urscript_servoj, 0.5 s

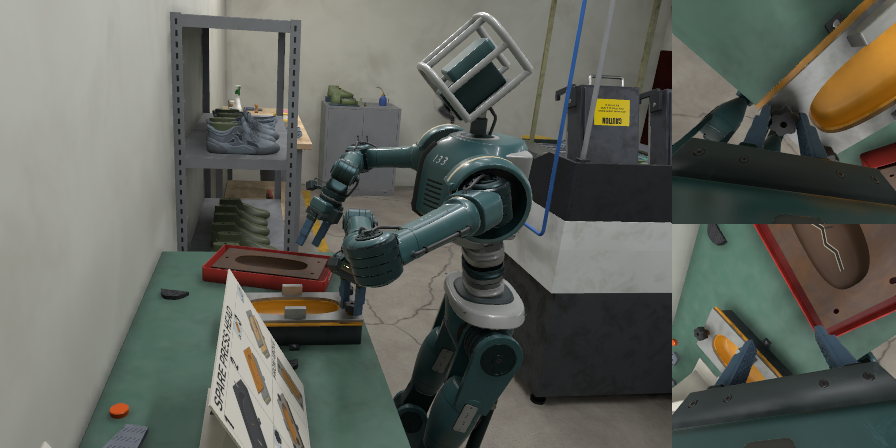R joints 75 45 -82 129 -124 84 115, 417 -113 165, 41 12 -90, -45 -84 -32, 80. L joints 77 42 -97 131 -109 85 -48, 305 123 93, 1 0 -100, 65 -76 1, 36. Torso joints 478. Base. Camera 379 1345 697, -2 -95 -31, -100 0 6
servoj([1.3023, 0.7849, -1.4367, 2.2570, -2.1611, 1.4662, 2.0014]) # right
rq_move(69) # right
servoj([1.3383, 0.7302, -1.6934, 2.2924, -1.8989, 1.4826, -0.8392]) # left
rq_move(172) # left
set_torso([0.478])
set_base([0.000, 0.000, 0.0000])

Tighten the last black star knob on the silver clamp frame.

servoj([1.3034, 0.7861, -1.4359, 2.2612, -2.1607, 1.4681, 2.0036]) # right
servoj([1.4425, 0.7154, -1.8033, 2.3017, -1.8639, 1.3943, -1.8978]) # left
rq_move(195) # left
set_base([0.000, 0.000, 0.0001])
